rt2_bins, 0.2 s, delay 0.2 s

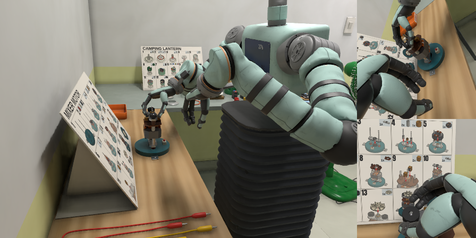R 492 64 146, 29 59 -75, 90 -44 0, 32, tips 12 18 104, 20 63 105, 5 62 105. L 401 257 187, 0 -1 -100, -47 88 0, 20, tips 13 -23 104, 21 -56 106, 6 -56 106. Base. Camera 594 889 452, -21 -91 -36, -98 21 4

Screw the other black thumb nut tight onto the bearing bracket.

0 128 128 127 128 130 197 161 128 128 128 128 128 128 129 128 128 128 128 128 128 128 128 192 128 128 128 128 128 128 128 128 128 128 128 128
